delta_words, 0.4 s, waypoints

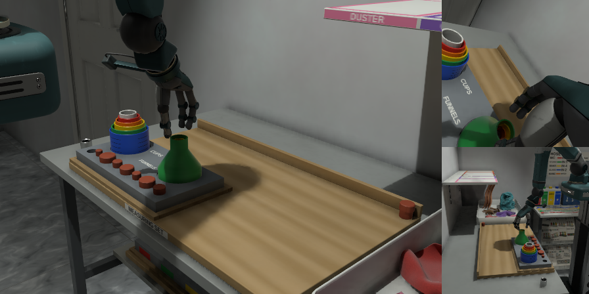R -89 322 930, 0 100 0, 47 0 89, 46, tips 15 16 125, 21 77 126, 4 77 125. Base. Camera 477, 0 37 93, 100 -1 0

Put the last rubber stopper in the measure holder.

R up 3 tipaway 0 close 1t500500500i500500500m500501500 B500500500
